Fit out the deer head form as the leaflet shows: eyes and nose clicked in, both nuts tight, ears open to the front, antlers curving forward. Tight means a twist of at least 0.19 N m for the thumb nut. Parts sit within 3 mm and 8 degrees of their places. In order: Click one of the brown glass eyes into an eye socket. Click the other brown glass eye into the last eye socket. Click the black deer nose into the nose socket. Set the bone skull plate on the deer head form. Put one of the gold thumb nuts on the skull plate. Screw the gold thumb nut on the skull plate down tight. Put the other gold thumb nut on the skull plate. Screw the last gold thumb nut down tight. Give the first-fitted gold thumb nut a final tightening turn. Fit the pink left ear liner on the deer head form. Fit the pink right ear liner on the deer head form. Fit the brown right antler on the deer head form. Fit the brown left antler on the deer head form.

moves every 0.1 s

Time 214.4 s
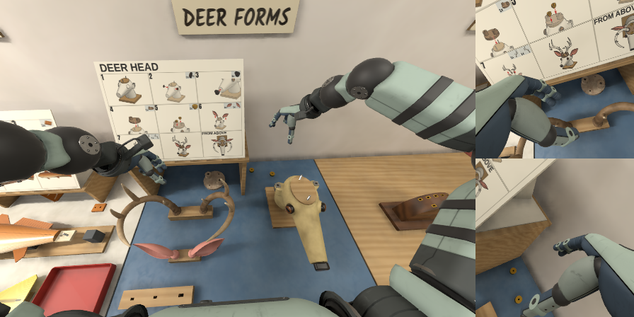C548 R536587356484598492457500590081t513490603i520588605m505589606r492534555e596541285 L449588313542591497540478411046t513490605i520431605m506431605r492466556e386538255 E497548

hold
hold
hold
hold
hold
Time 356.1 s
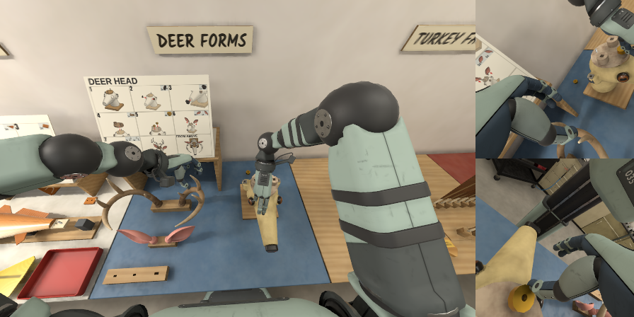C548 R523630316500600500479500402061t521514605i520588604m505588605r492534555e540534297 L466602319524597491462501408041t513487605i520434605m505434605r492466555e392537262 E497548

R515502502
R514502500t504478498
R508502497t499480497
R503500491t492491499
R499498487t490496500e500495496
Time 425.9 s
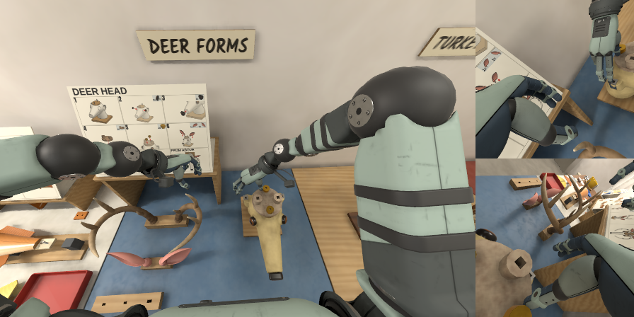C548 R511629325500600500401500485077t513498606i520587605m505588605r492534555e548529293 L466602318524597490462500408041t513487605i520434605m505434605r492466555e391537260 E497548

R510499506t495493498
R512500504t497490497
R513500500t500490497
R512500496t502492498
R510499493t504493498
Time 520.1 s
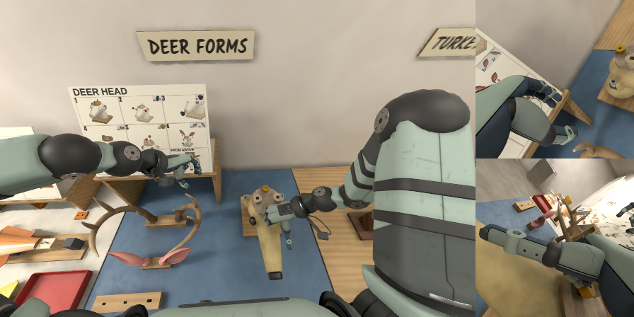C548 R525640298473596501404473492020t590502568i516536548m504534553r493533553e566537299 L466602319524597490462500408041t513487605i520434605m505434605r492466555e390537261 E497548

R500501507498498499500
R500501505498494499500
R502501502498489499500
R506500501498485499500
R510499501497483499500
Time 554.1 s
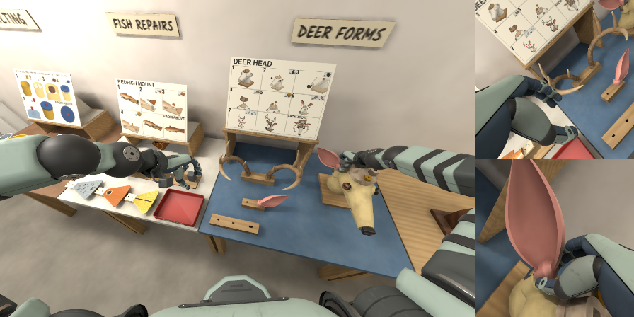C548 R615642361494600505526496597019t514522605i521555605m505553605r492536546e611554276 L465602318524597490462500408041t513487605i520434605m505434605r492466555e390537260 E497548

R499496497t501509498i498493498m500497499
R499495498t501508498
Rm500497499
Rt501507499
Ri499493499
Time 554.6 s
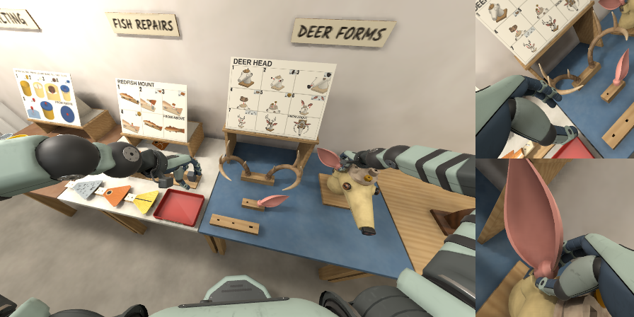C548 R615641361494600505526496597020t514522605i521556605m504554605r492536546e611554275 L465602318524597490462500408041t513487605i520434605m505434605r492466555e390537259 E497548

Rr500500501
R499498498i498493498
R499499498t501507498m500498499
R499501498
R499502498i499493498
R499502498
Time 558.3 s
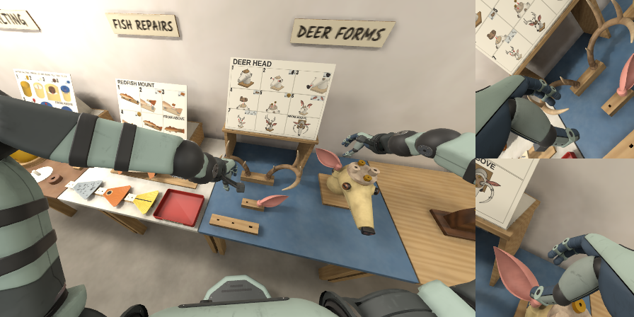C548 R606613361469592523541491591046t513510605i520569606m505568606r492534556e616549260 L495614325507600497473499404048t512491605i520430605m505430605r492466555e430525282 E497548

R477484497507506513500 L528512505502497505500
R478485497507506514500 L528512506502496505500
R478486496508507514500e511522488 L528514506502497504500
R479487494508507514500e512529488 L527517506501498503500
R481489493508506513500e511533489 L523521506501499502500
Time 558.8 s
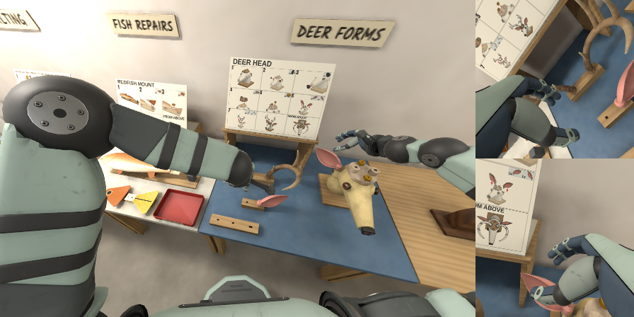C548 R594605360451578540554491584046t513510605i520569606m505568606r492534556e621559253 L510622328500600500478500403048t512491605i520430605m505430605r492466555e452529287 E497548

R483491494507506513500e508534492 L518524507501499501500
R485494493507507513500 L515526507
R486496492507507513500 L515527508
R487495492508506514500 L516528508
R488495493508506514500e501527490 L517528507e517531514
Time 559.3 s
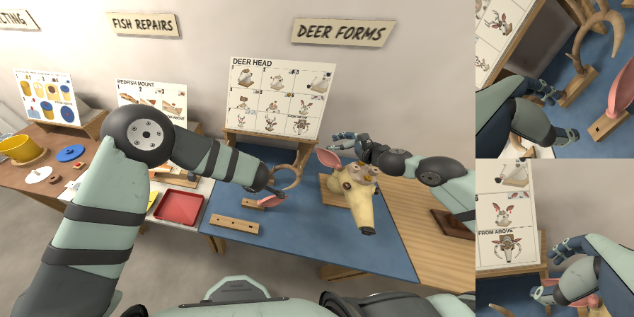C548 R587602357440558555565495576046t513510605i520569606m505568606r492534556e625578247 L519636333499600500478500402048t512491605i520430605m505430605r492466555e465539292 E497548

R489495493508507514500 L516528506e511534515
R488496492507507513500e500513491 L513527506e508536514
R487495493507507513500 L509529504e504538513
R486496493507506513500e500506493 L506530502e501540513
R486495493508506513500 L504532500e498541511
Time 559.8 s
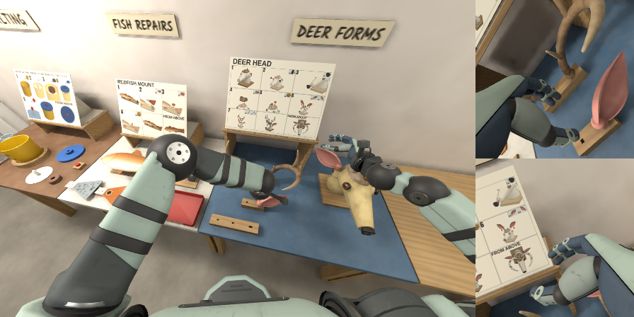C548 R581599355437535569574502567046t513510605i520569606m505568606r492534556e625586243 L525652336499600500478500402048t512491605i520430605m505430605r492466555e468558300 E497548

R488496493508506513500e500505496 L502532500e500537508
R489497494507506512500 L501530498e500533505
R490497494506505511500 L501525498e500528503
R491497495505504508500 L500521499
R494498496503503506500 L500514499
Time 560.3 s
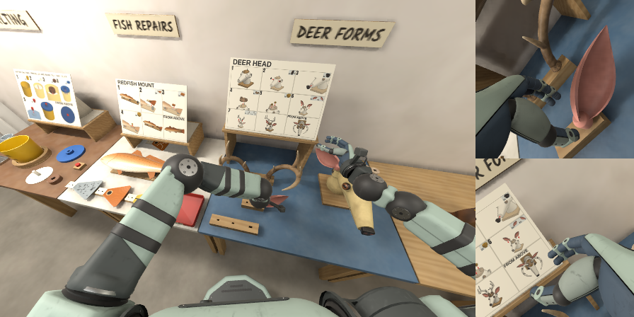C548 R577598353439516578579510560046t513510605i520569606m505568606r492534556e625587241 L526666336499600500478500402048t512491605i520430605m505430605r492466555e468574302 E497548

L500506499
hold
R499499498
hold
L499499499
L499502499e499507501
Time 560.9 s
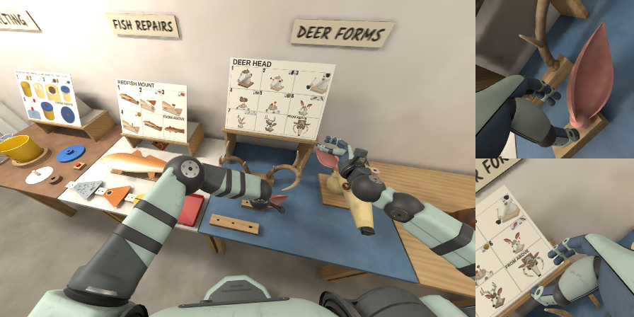C548 R576598353439514578579511560046t513510605i520569606m505568606r492534556e625587242 L526667336500600501478500402048t512491605i520430605m505430605r492466555e469576302 E497548

L499507499
L499512499e497517501
R499498499501500500500 L499515499
L498518498
L498517498
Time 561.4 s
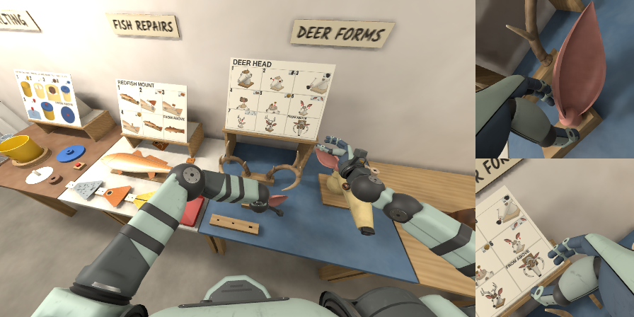C548 R576598353439513578579510560046t513510605i520569606m505568606r492534556e625587242 L526675336499600500478500402048t512491605i520430605m505430605r492466555e468583302 E497548

L499513499e500513499
L499510499
hold
L499501499
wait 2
Lt500499500i500501500m500502500
Lt500495500i500505500m500505500
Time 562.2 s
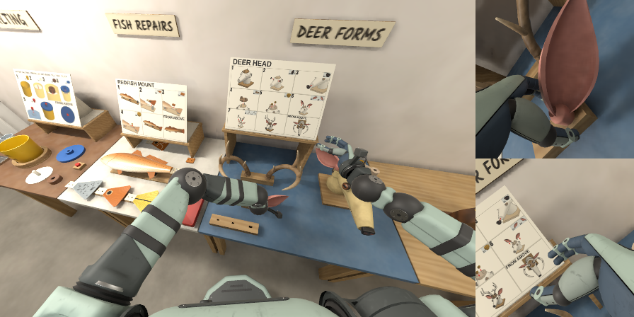C548 R576597353439513578579510560046t513510605i520569606m505568606r492534556e625587242 L526678336500600500478500402048t512491605i520431605m505431605r492466555e468586302 E497548

hold
Lt500495500i500505500m500505500
Lt500496500i500505500m500505500
Lt500496500i500505500m500505500
Lt500495500i500505500m500505500
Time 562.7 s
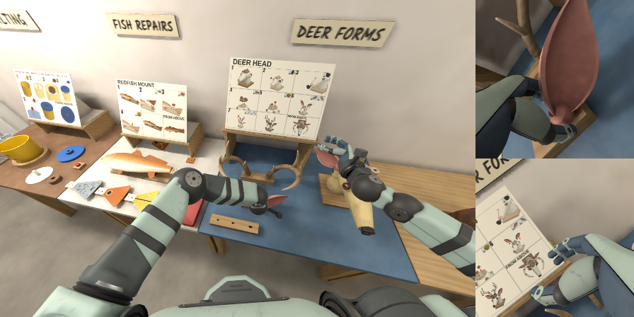C548 R576597353439513578579510560046t513510605i520569606m505568606r492534556e625587242 L526678336500600500478500402033t513485605i520438605m505439605r492466555e468586302 E497548

Lt500495500i500505500m500505500
Lt500495500i500505500m500505500
Lt500495500i500505500m500505500
Lt500494500i500506500m500505500
Lt500498499i500502500m501500500
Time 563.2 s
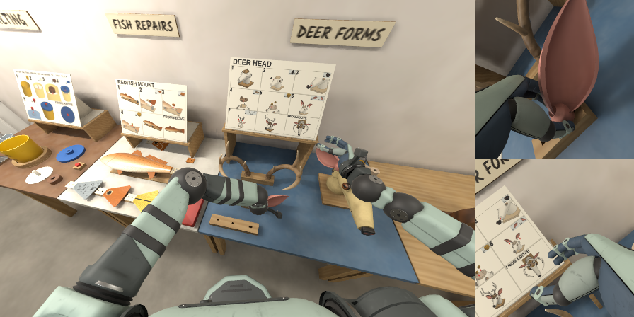C548 R576597353439513578579510560046t513510605i520569606m505568606r492534556e625587242 L526678336500600500478500402022t513480605i520445606m505445605r492466555e468586302 E497548

Lt501490497i500504498m500503498
Lt501481494i499508497m500507497r500500498
Lt502476492i498511496m499511496
L499499499r500500498
Li498511497m500510496r500500498
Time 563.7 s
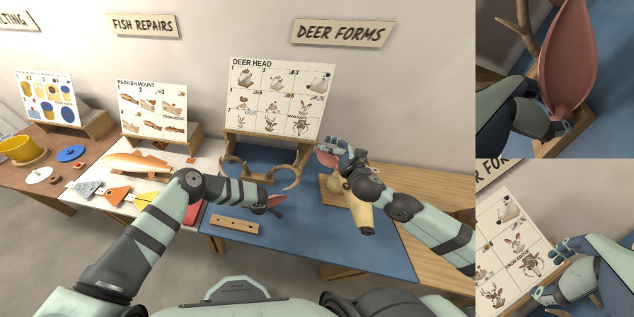C548 R576597353439513578579510560046t513510605i520569606m505568606r492534556e625587242 L526678335500600500478500402019t513478604i520445605m505446605r492466553e468586302 E497548

Lr500500498
Lr500500498
hold
Li499511496r500500498
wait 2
Lt502477492r500499498
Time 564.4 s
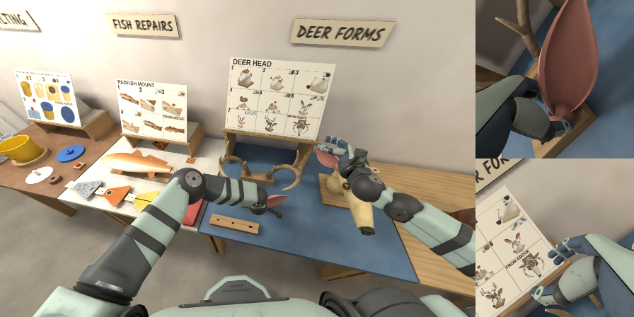C548 R576597353439513578579510560046t513510605i520569606m505568606r492534556e625587242 L526678336500600500478500402019t513478604i520446605m505446605r492465549e468586302 E497548

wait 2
L499497499
L499494499r500499499
L499491500
L499490499
L499489499
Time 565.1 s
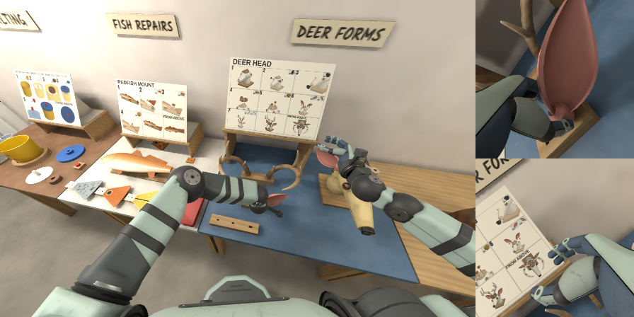C548 R576597353439513578579510560046t513510605i520569606m505568606r492534556e625587242 L526675336499600500478500402019t513478604i520446605m505446605r492464547e467584302 E497548

L499488499
L499487499
L499487499
L496488500e493495503
Re500500501 L491489501
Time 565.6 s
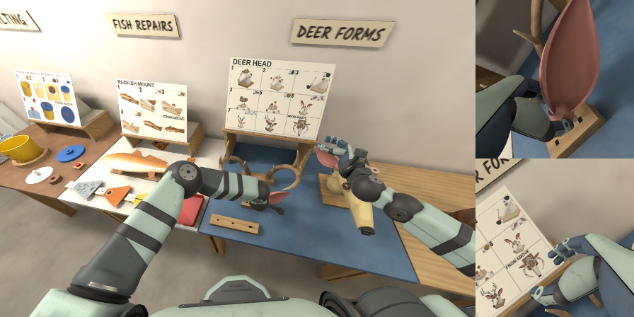C548 R576597353439513578579510560046t513510605i520569606m505568606r492534556e625586242 L526670336500600501478500402019t513478604i520446605m505446605r492464547e466581303 E497548

L486492503
L482493505
L477490507
L474487508
L478479509
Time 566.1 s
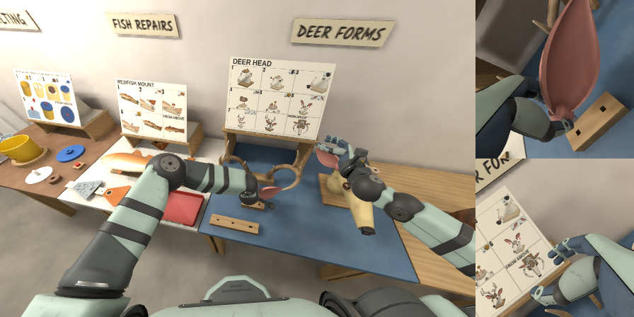C548 R576597353439513578579510560046t513510605i520569606m505568606r492534556e625587242 L516664339500600501478501402019t513478604i520446605m505446605r492464547e456576305 E497548

L485473509
L490468508
L492466507
L494465506
L494465505
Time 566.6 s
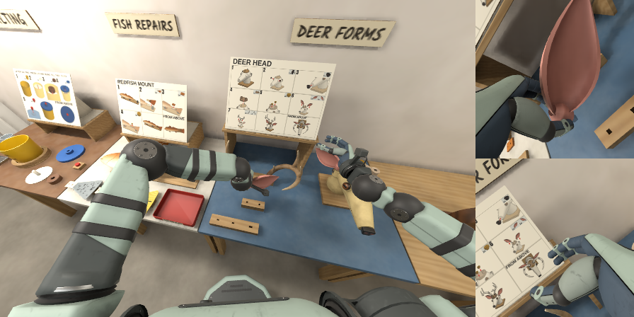C548 R576597353439513578579510560046t513510605i520569606m505568606r492534556e625587242 L511649344500600501478501402019t513478604i520446605m505446605r492464547e450564305 E497548

L496464502
L498464501
L500463501e497482495
L499464501
L494465500499499500500
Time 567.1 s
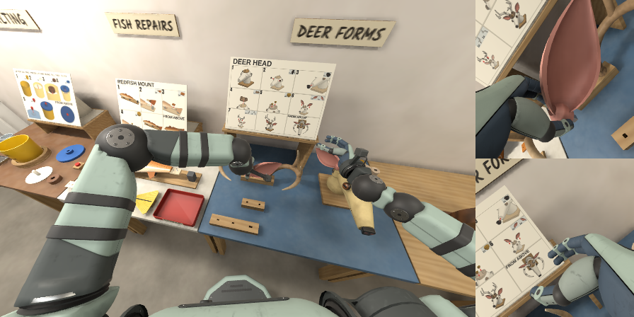C548 R576597353439513578579510560046t513510605i520569606m505568606r492534556e625587242 L510630345500600501478500402019t513477604i520446605m505446605r492464547e447554302 E497548

L490465499500498500500
L488464497500497500500
L487464497500497500500
L487465497500497500500
L487467498500497500500
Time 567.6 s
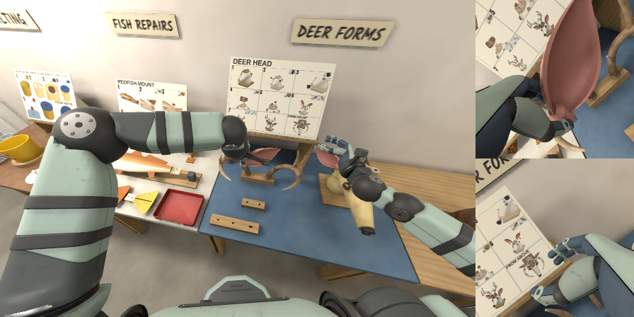C548 R576597353439513578579510560046t513510605i520569606m505568606r492534556e625587242 L505614345500600500482500402019t513477604i520446605m505446605r492464547e442542297 E497548

L488470499500497500500
L489473499500497500500
L491479499
L494486498500499500500e499489493
L496492498t503478492m499511495
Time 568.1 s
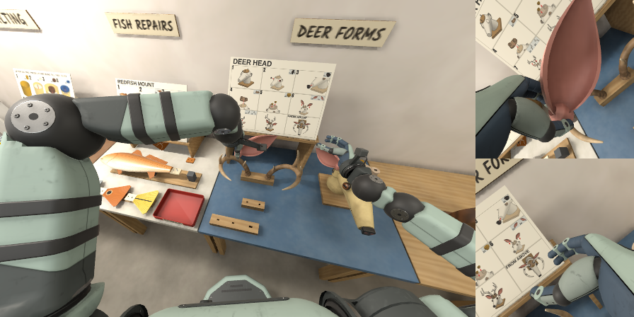C548 R576597353439513578579510560046t513510605i520569606m505568606r492534556e625587242 L500600345500600500487500401019t513477604i520446605m505446605r492464547e439535293 E497548

hold
hold
hold
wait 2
L498500499
hold
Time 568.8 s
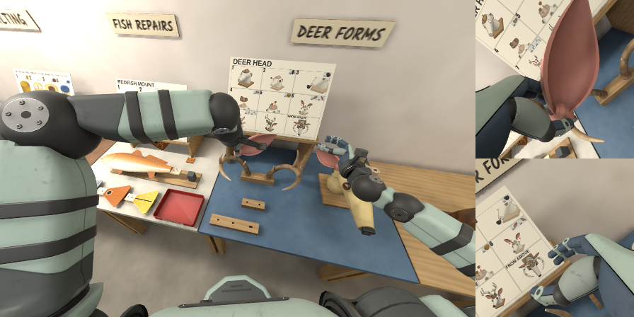C548 R576597353439513578579510560046t513510605i520569606m505568606r492534556e625587242 L500600345499600500487500401019t514477604i520446605m504446605r492464547e439535292 E497548

hold
hold
B500498499
B502493495
B504485489
B505477483
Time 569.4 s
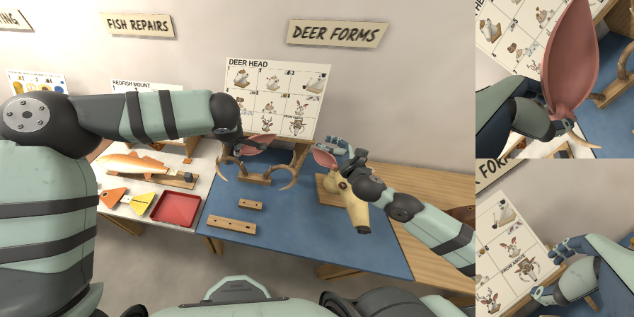C548 R577597353439514578579510560046t513510605i520569606m505568606r492534556e625587242 L500600345500600500487500401019t514477604i520446605m504446605r492464547e440535292 E497548

L504500500500500500500 B507469478
B508462473
B510456469
Lt501478492i498512496 B511450465
B511446462
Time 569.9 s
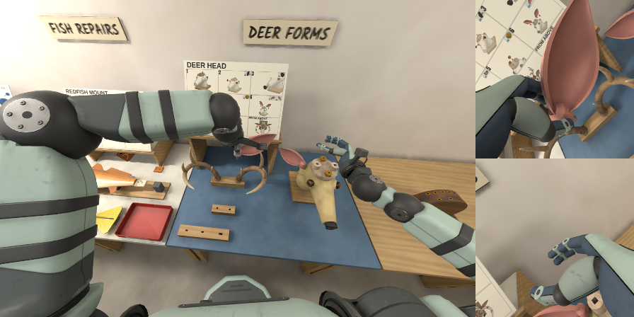C548 R577597353439514578579510560046t513510605i520569606m505568606r492534556e622587242 L500600345500600500487500401019t514477604i520446605m504446605r492464547e436535291 E497548

B511442459
B512440457
B513439456
B513438455
B512439457
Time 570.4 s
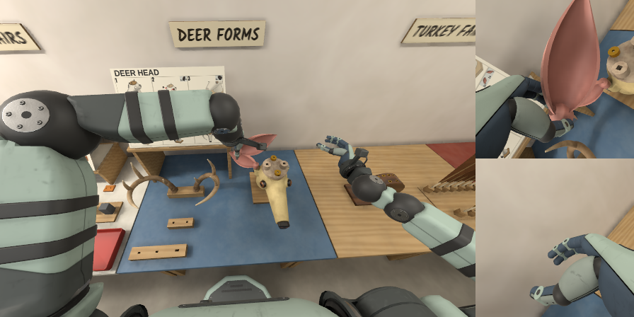C548 R576597353439513578579511560046t513510605i520569606m505568606r492534556e621587242 L500600345500600500487500401019t513477604i520446605m504446605r492464547e435535290 E497548

B512440458
B511444460
B511449463
B510453467
B509459471
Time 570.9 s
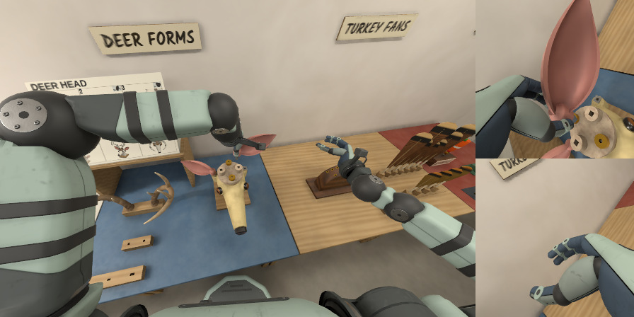C548 R576597353439513578579511560046t513510605i520569606m505568606r492534556e622587242 L499600345500600500487500401019t513477604i520446605m504446605r492464547e435535291 E497548

B507466476
B506474481
B504481486
B502490492
hold
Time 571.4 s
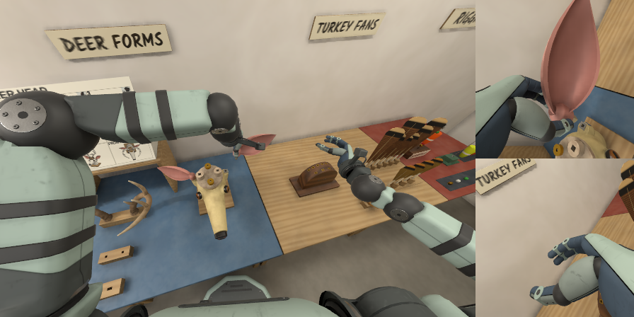C548 R575597353439513578579511560046t513510605i520569606m505568606r492534556e623587242 L499600345500600500487500401019t513477604i520446605m504446605r492464547e437535292 E497548

hold
hold
hold
hold
hold
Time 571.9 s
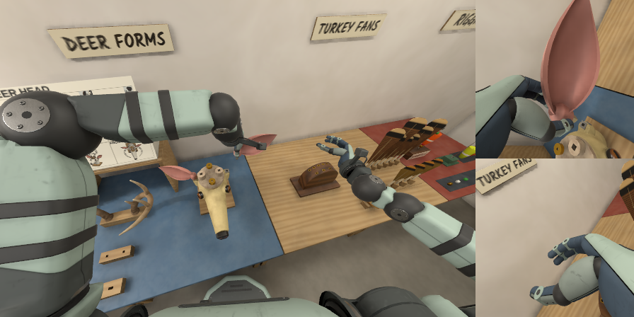C548 R577597353439513578579511560046t513510605i520569606m505568606r492534556e625587242 L500600345500600500487500401019t513477604i520446605m504446605r492464547e439535292 E497548

hold
Lt501478493
R497498498
hold
hold
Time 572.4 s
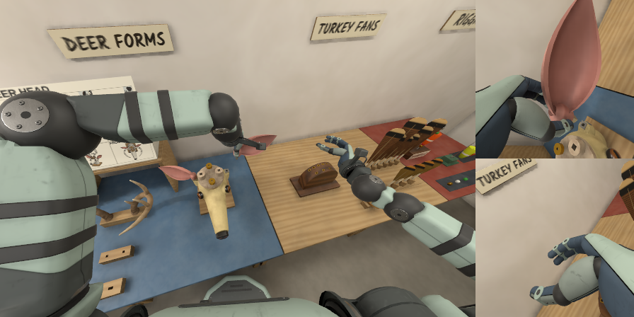C548 R576597353439513578579510560046t513510605i520569606m505568606r492534556e625587242 L500600345500600500487500401019t513478604i520446605m504446605r492464547e439535292 E497548

L498502501500498500500
L496506503500496499500
L493511506501493499500
L490514508501491498500
L488518510501489498500
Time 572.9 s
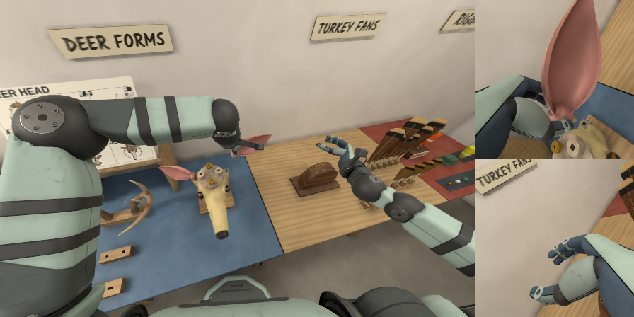C548 R576597353439513578579510560046t513510605i520569606m505568606r492534556e625587242 L497604348501600501496501400019t512478605i520446605m504446605r492464547e440537294 E497548

L487520512501487498500
L487521512502486498500
L487523512502486498500
L487524511502488499500
L487525510501491499500
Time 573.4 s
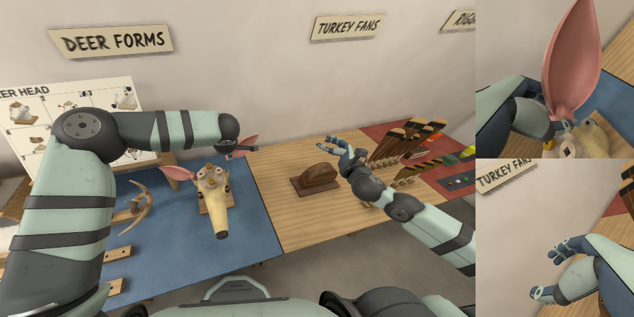C548 R576597353439513578579510560046t513510605i520569606m505568606r492534556e625587242 L491617355504600504521503402019t512478605i520446605m504446605r492464547e442544298 E497548

L489528508501494499500
L491530505
L493529504e499521508
L493526504
L495520503
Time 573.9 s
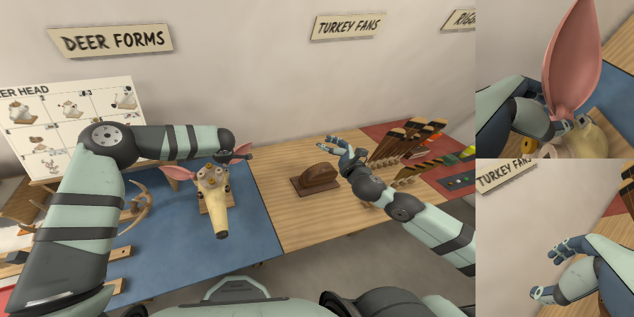C548 R576597353439513578579510560046t513510605i520569606m505568606r492534556e625587241 L487632359504600505525503403019t512478605i520446605m504446605r492464547e442553302 E497548

L497514501
L498506500
hold
L499499498
hold
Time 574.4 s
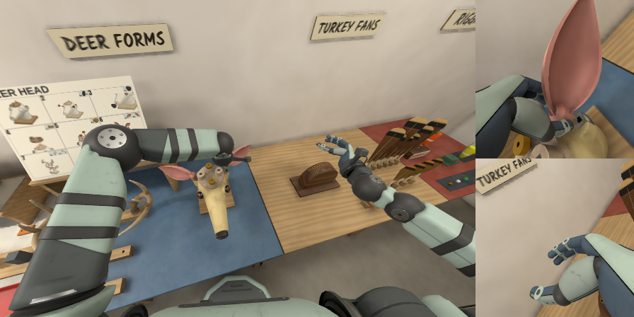C548 R576597353439513578579510560046t513510605i520569606m505568606r492534556e625587241 L487634359504600505525504403019t512478605i520446605m504446605r492464547e442555302 E497548

hold
L500500499500498499500
L502501499501496499500
L502502498
L501502498
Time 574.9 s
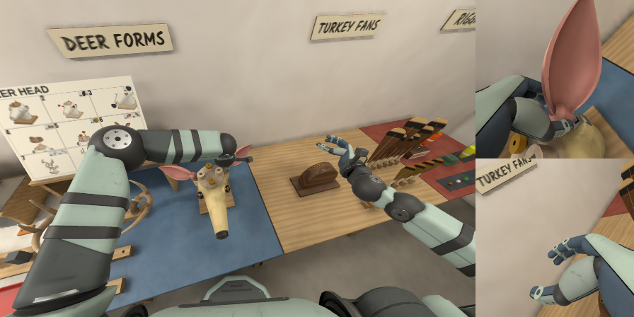C548 R576597353439513578579510560046t513510605i520569606m505568606r492534556e625587241 L488635359505600506528504404019t512478605i520446605m504446605r492464547e443555303 E497548

L499502499
L498503499
L499503499
L499504499
L500504499
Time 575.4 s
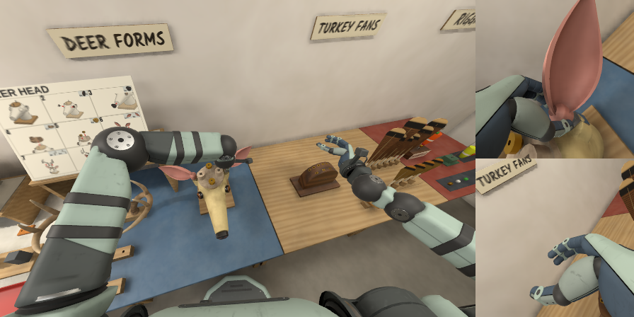C548 R576597353439513578579510560046t513510605i520569606m505568606r492534556e625587242 L488637359505600506528504404019t512478605i520446605m504446605r492464547e444557303 E497548

L500504498
L499502498
hold
L499500499
hold
